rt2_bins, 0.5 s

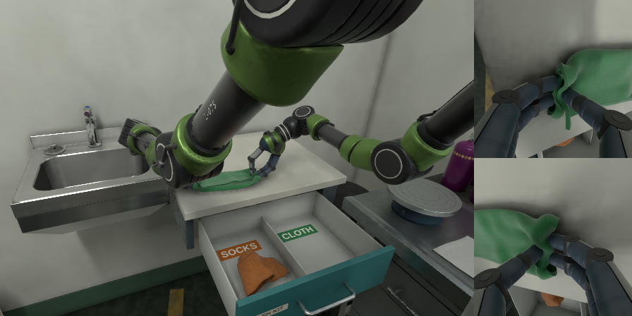R 618 -30 842, 4 39 -92, -9 -91 -39, 5, tips 0 -19 146, 12 3 148, -12 1 146. L 640 194 838, -5 -39 -92, -13 -91 39, 2, tips 0 16 145, 12 -2 147, -12 -5 147. Base. Camera -132 389 1337, 81 -37 -46, -39 -92 4

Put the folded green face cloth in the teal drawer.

0 89 111 180 82 134 108 254 128 128 128 128 128 128 128 128 128 109 98 183 171 114 120 255 128 128 128 128 128 128 128 128 128 128 128 128
